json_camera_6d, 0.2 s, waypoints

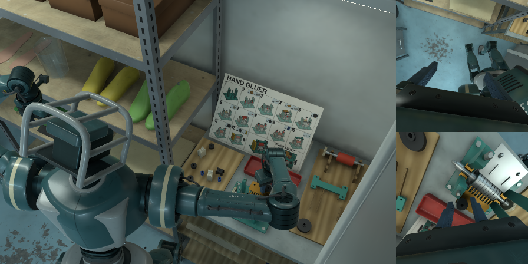R 267 211 1517, 3 61 79, -94 29 -20, 39. L -492 -17 1287, 2 62 78, 88 36 -31, 110. Base. Camera 1421, -2 -62 -79
{"right": {"position": [0.267, 0.211, 1.517], "rotation": [0.353, 0.733, -0.581, -0.935, 0.294, -0.197], "gripper": 0.039}, "left": {"position": [-0.492, -0.017, 1.287], "rotation": [0.468, -0.699, 0.541, 0.884, 0.355, -0.305], "gripper": 0.110}, "base": [0.000, 0.000, 0.000]}

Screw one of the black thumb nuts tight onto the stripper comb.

{"right": {"position": [0.267, 0.211, 1.517], "rotation": [0.547, 0.653, -0.524, -0.837, 0.446, -0.319], "gripper": 0.039}, "left": {"position": [-0.492, -0.017, 1.287], "rotation": [0.468, -0.699, 0.541, 0.884, 0.355, -0.305], "gripper": 0.110}, "base": [0.000, 0.000, 0.000]}
